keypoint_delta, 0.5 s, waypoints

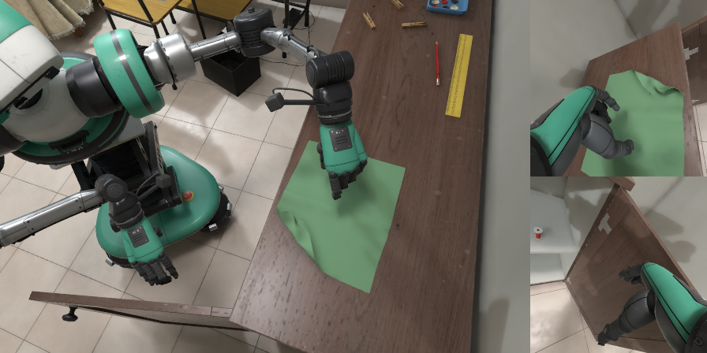R -309 753 205, 0 100 0, 42 0 -91, 96, tips 15 -12 123, 21 106 124, 4 106 125, -13 107 122, -28 104 102. L 85 584 306, 1 100 0, -21 0 98, 38, tips 15 -11 124, 15 -83 125, 7 -44 74, -10 -40 66, -21 -39 60. Camera 1454, -7 88 48, 100 8 0

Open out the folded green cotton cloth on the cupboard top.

R500500500 L462499462531499492469499505t500500500i500500500m500500500r500500500l500500499
